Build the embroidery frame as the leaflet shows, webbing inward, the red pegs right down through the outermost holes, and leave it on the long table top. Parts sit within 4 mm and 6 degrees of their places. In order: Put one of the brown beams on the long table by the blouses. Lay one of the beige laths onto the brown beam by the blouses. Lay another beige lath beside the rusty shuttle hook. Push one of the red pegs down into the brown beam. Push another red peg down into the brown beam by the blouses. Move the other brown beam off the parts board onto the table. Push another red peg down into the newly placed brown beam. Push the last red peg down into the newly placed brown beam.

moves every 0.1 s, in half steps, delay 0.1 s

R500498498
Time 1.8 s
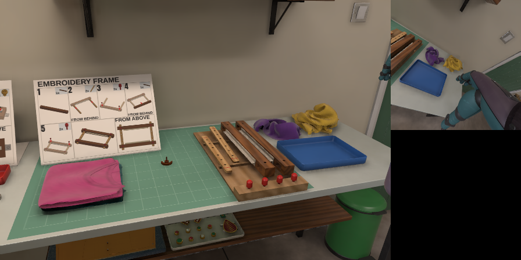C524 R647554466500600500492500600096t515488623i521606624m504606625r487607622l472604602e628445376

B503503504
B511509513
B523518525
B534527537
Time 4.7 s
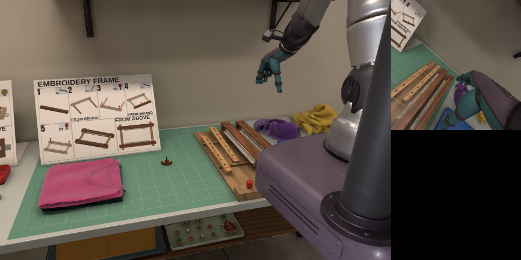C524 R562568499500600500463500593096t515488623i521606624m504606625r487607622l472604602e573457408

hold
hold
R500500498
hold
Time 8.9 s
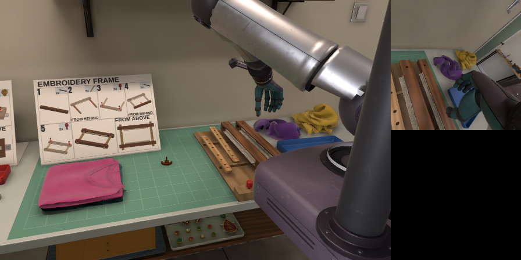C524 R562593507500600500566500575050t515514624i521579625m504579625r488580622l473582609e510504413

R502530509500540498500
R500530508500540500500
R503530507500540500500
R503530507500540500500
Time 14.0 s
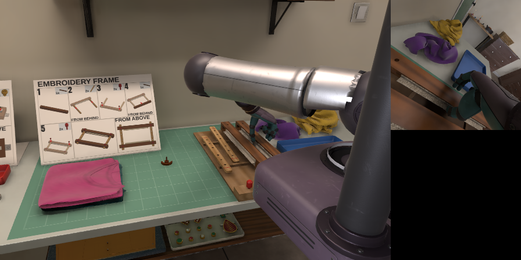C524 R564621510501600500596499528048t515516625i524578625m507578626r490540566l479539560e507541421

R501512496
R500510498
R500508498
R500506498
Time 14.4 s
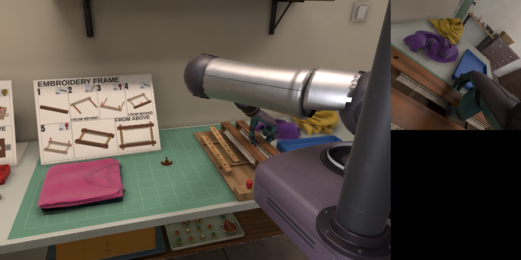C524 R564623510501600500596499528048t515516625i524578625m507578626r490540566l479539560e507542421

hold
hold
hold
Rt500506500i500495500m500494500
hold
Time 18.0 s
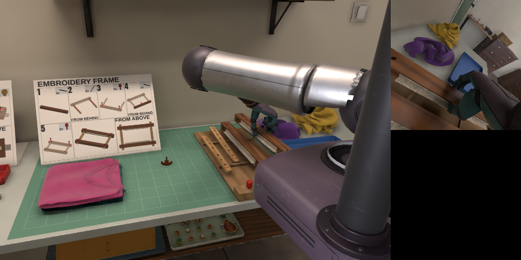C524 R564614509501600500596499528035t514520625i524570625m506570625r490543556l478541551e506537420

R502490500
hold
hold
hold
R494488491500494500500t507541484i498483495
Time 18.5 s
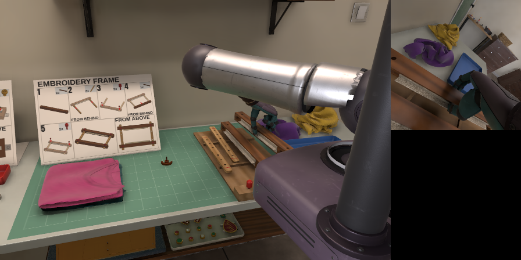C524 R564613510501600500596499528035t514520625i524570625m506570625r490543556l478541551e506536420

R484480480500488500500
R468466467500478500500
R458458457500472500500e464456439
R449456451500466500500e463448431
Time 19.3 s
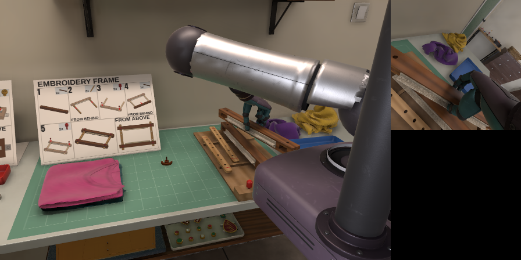C524 R553604500501600500586499550035t515520625i524570625m506570625r490543556l478541551e498524405

R447490458500456502500e492444447
R445494462500456500500e499442455
R447494462500456500500e505436458
R447496462500456500500
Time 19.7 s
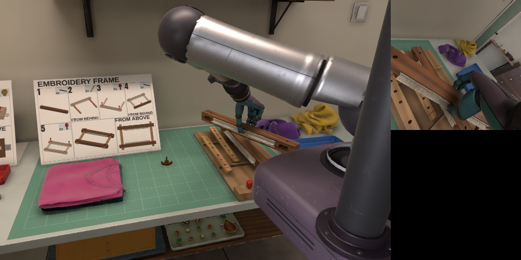C524 R544603493500600500572500569035t515520625i524570625m506570625r490543556l478541551e496515396

R448498463500456500500
R448498463500456500500
R448498463500456502500
R448498463500456502500
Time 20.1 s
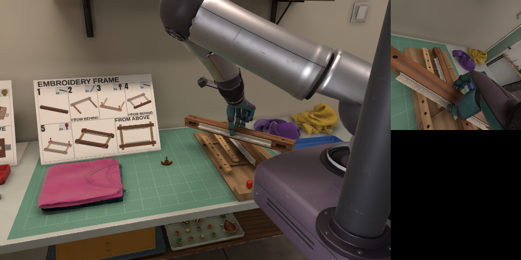C524 R535603487501600500553499585035t515520625i524570625m506570625r490543556l478541551e498504391

R447496462500456502500
R447496462500456500500
R445494462500456500500
R443496462500456500500
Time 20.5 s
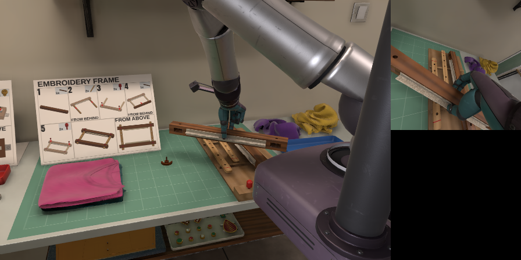C524 R526603481500600500531500595035t515520625i524570625m506570625r490543556l478541551e506491391

R443496462500456502500
R443498462500456502500
R445496460500456502500
R445496460500456502500
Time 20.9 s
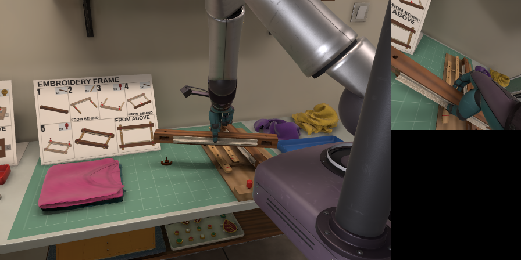C524 R517603475500600500507500600035t515520625i524570625m506570625r490543556l478541551e516481394

R445496460500456502500
R446498464500456502500
R445500468502456502500
R448502473502456502500
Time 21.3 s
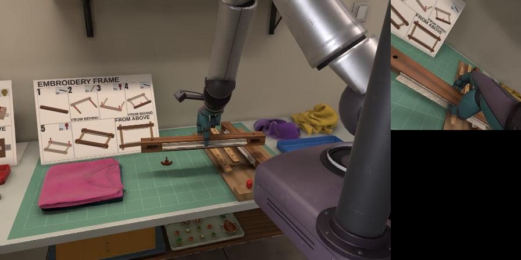C524 R508603469500600500482500598035t515520625i524570625m506570625r490543556l478541551e525475399

R452502474500456502500
R455502479500456502500
R457502481500456502500
R457502483500456500500
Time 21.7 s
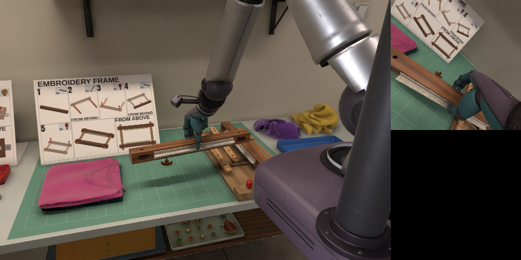C524 R499604465500600500459500591035t515520625i524570625m506570625r490543556l478541551e533474406

R457502483500456500500
R457502483500456502500
R459504481500456502500
R457504483500456502500i497483495m499483494
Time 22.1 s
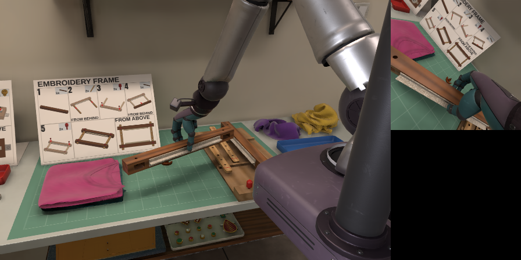C524 R492605462500600500438500578035t515520625i524570625m506570625r490543556l478541551e540475413

R455504482500456502500
R455504480500456502500
R457502481500456502500
R459502481500456502500
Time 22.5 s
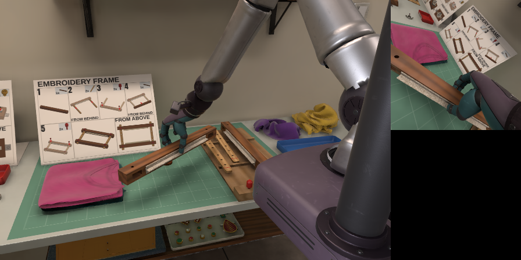C524 R484607459500600500420500561035t515520625i523570625m506570625r490543556l478541551e546478421

R459504481500456502500
R459506481500456502500
R459506481500456500500
R457504483500456500500
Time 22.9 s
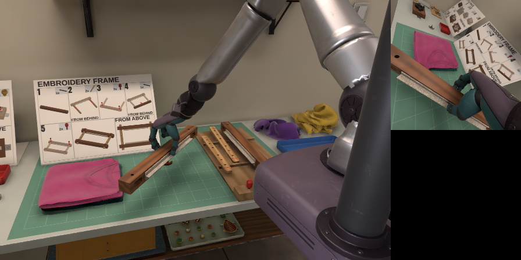C524 R477608456500600499408500539035t515520625i523570625m506570625r490543556l478541551e553484430

R454504484500456502500
R455506482500456502500
R457510483500458502500
R457518483500458502500
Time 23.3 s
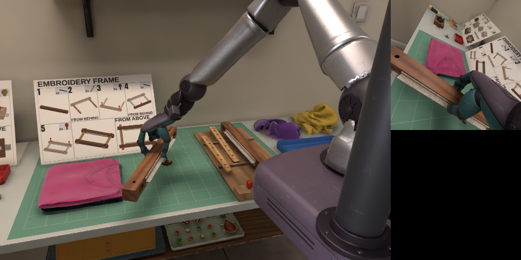C524 R470609453500600499401500515035t515520625i523570625m506570625r490543556l478541551e557493438

R457530483500460502500
R454542484500462502500
R454552486500464500500
R458550487500470500500
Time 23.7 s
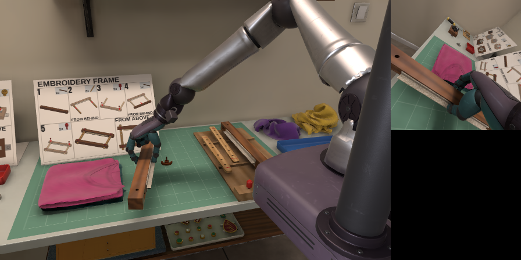C524 R463614451500600499400500493035t515520625i523570625m506570625r490543556l478541551e557506444

R464544488500476500500
R477526491
hold
hold
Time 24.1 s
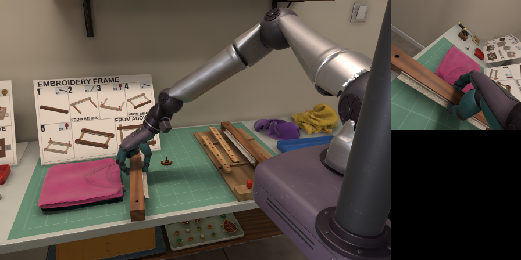C524 R456622449500600499402500478035t515520625i523570625m506570625r490543556l478541551e553518448

hold
hold
R500500500
R500502500500498502500
R498506500
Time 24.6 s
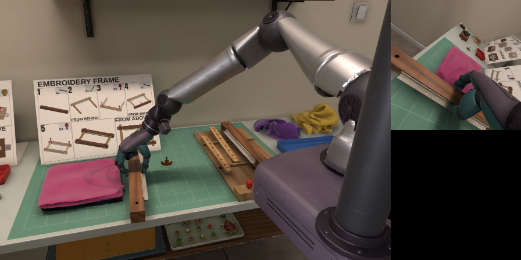C524 R456622449500600499403500477035t515520625i523570625m506570625r490543556l478541551e553519448

R498506502500496500500t504542483i499483495
R498508502502496500500
R500508502502494500500
R502510502500494500500
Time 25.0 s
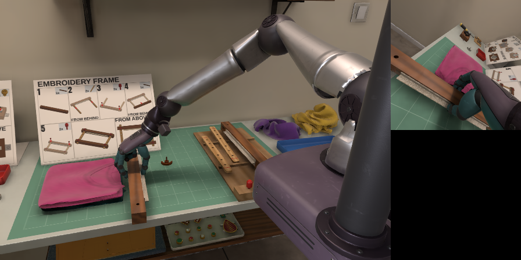C524 R455624450500600499403500476035t514520625i523570625m506570625r490543556l478541551e552521448

R502510502
R502510502500496500500
R498508500
R500506500t506541484m499484495
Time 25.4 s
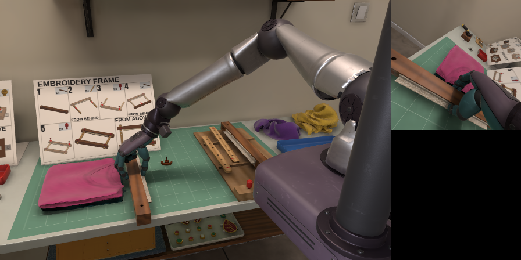C524 R455625450499600499404499473035t513520625i523569625m506570625r490543556l478541551e552524449

hold
hold
hold
hold
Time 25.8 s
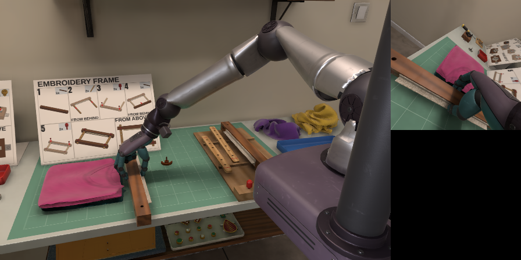C524 R454626450499600499404499472035t514520625i523569625m506570625r490543556l478541551e552525449

Rt507542483
R502500498
R504500499
R506500499500502498500
R508500500
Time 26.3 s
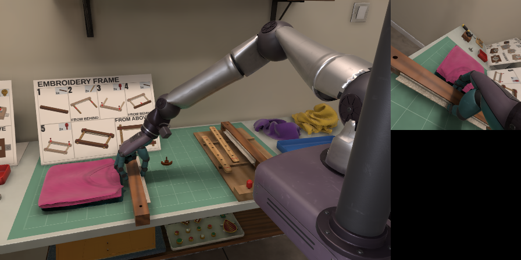C524 R454626450499600499404499472035t515520625i523569625m506570625r490543556l478541551e552525449

R509498498500504500500
R509496498
R509494498500504500500
R508494500
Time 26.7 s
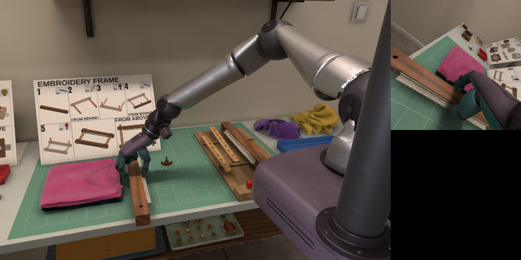C524 R455627450499600499404499474035t515520625i523570625m506570625r490543556l478541551e553524449

R508496502
R506498501
R504500501
R504502501
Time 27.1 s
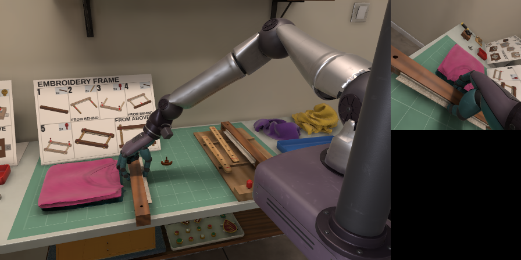C524 R456627450500600499403500475035t515520625i523570625m506570625r490543556l478541551e553523449

R504504501
R504506501
R504506499
R504508499
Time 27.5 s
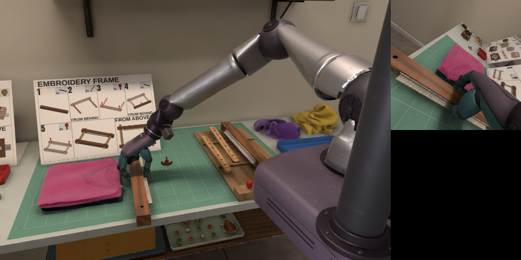C524 R456627451499600500403499475035t515520625i523570625m506570625r490543556l478541551e554524449

hold
hold
hold
hold
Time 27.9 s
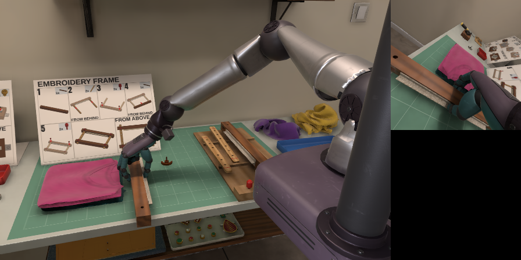C524 R456627451498600500403498475035t515520625i523570625m506570625r490543556l478541551e554525449

hold
hold
hold
R502496498500500500500
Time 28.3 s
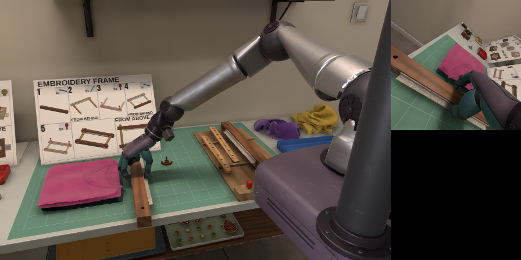C524 R457628451499600499403499475035t515520625i523570625m506570625r490543556l478541551e554525449

hold
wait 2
R502498498t505536487i498485496m500486496
Rt502516497i499494499m500494499
Rt500499500i500501500m500501500
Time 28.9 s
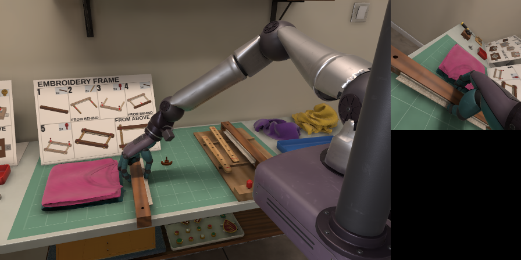C524 R457628451499600499403499475035t515520625i523570625m506570625r490543556l478541551e554525449

Rt500497500i500503500m500503500
Rt500495500i500505500m500505500
Rt500493499i500507500m500507499r500498504l500500502
Rt500498499i500504500r500499503l500499503
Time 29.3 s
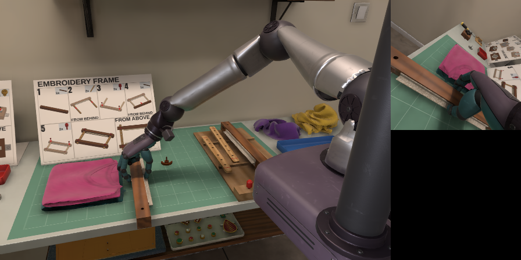C524 R457628451499600499403499475040t515518625i523573625m506572625r490543556l478541551e554525449

Rt500502500i500499500m500506500r500498507l501498506
Rt500504500i500498500r500500504
Rr500500504l500500503
Rt500502500r500500502l500500502
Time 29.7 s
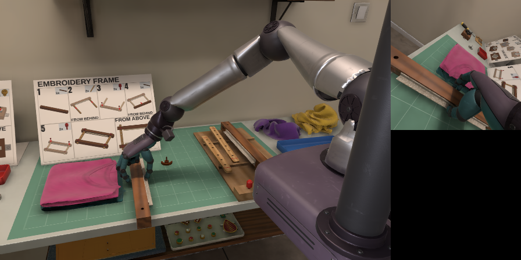C524 R457628451499600499403499475045t515516624i523575625m506578625r490541562l479540556e554525449

Rm500501500r500500502l500500502
hold
Rm500500501r500500502
Rr500499501l500500501
Rm500499500r500499501
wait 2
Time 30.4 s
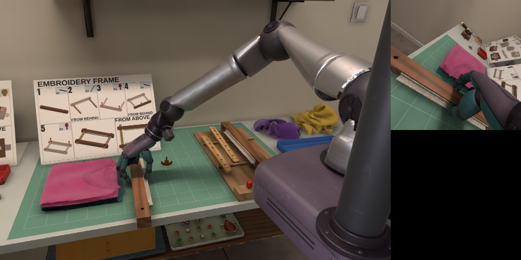C524 R457628451499600499403499475044t515518624i523575625m506578626r490541566l478539559e554525449

Rm500499500
hold
hold
hold
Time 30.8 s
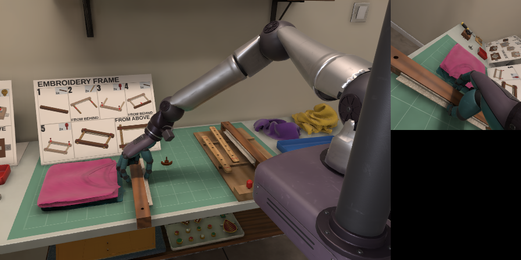C524 R457628451499600499403499475043t515518624i523575625m506577625r490540566l478539560e554525449

R500496498
R500492498500500498500
R500484498
R502478498
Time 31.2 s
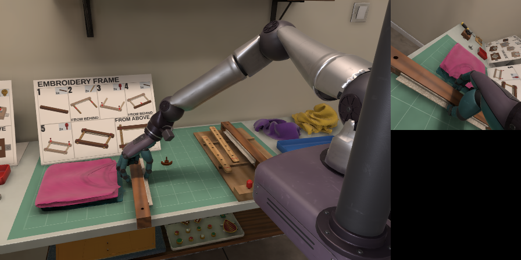C524 R457628451499600499403499475043t515518624i523575625m506576625r490540566l478539560e554524449

R504474499m500498500
R504472499
R504476499
R504480499
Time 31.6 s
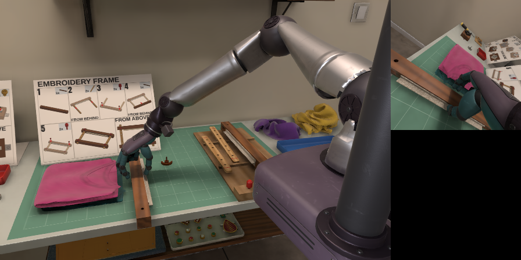C524 R457624451500600500403500475042t515518624i523575625m506575625r490540566l478539560e554521449

hold
R502492498
hold
hold
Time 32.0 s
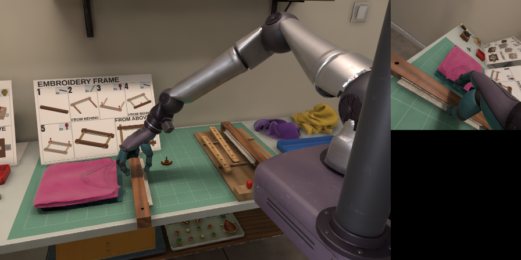C524 R457622451500600500403500475042t515518624i523575625m506575625r490540566l478539560e554520448

R513488505
R528478514t501508499i500497500m500496499l501500499
R548464526t500503500m500498500l501500500
R565458534t501511498i500495499m500494498r500500499l501500499
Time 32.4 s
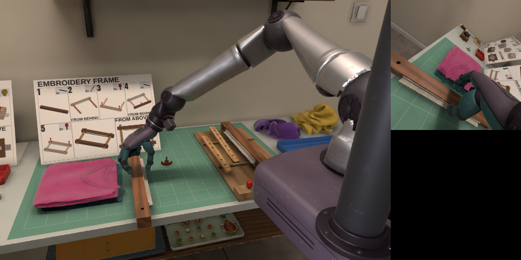C524 R459620452500600500403500475037t515521624i523574625m506573625r490540566l479539559e556519448

R575464544500498500500t500499500i500501500m500501500r500500501l500500501
R580474549i500500501m500501501
R586486550t499495501r500500501
R588492551
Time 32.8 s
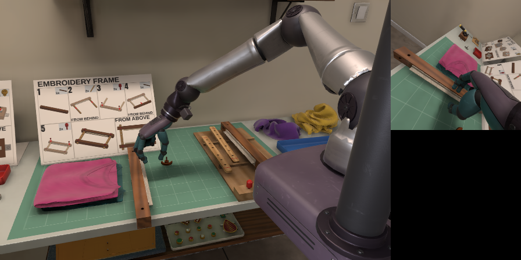C524 R470615459500600500403500474035t515523624i523573625m506572625r490540566l479539560e567516449

R589496553
R589498555
R589500555
R589500551500498500500
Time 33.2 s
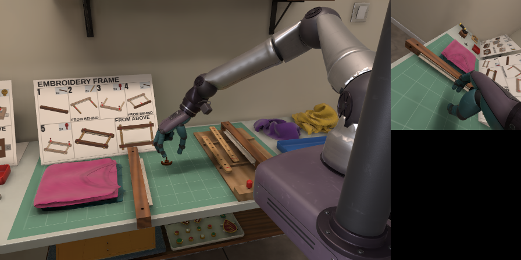C524 R484614467500600500403500474036t515521624i523572626m506573626r490540566l479539560e579517450

R590500549
R590500547
R590500549
R588500549
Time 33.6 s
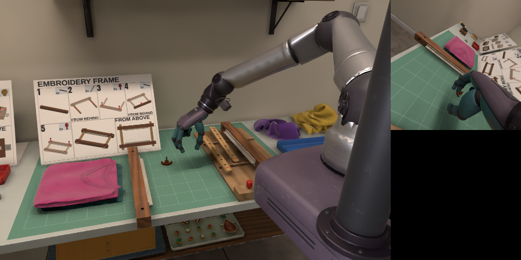C524 R499615476500600500404500473036t515521624i523572626m506573626r490540566l479539560e590519449

R586502550
R583508552e546528493
R580522549500498500500
R572534546
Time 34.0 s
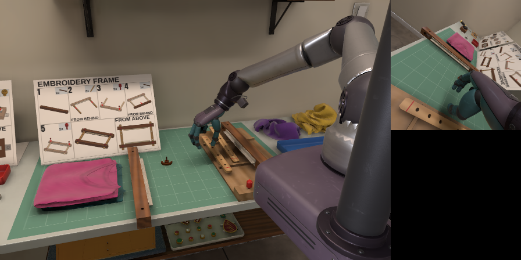C524 R512615484500600500404500473036t515521624i523572626m506573626r490540566l479539560e598521447

R558540534
R543538521
R526526512
R514516503
